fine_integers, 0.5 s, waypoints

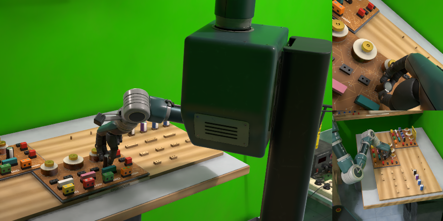R 430 -233 51, 3 2 -100, 86 -52 1, 13, tips 15 32 124, 24 60 125, 5 59 124, -10 43 56, -22 41 51. Base. Camera -150 931 705, 31 -88 -36, -94 -35 4
42994,-23250,5068,-27299,-15430,-580,1299,1513,3170,12368,2433,5993,12506,507,5947,12416,-992,4313,5601,-2160,4147,5122,0,0,0

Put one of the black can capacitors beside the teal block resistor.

42913,-23434,6529,-27248,-15408,-441,1958,1518,2809,12388,2476,6288,12516,517,6358,12453,-1006,4342,5586,-2117,4145,5126,-4,-1,2
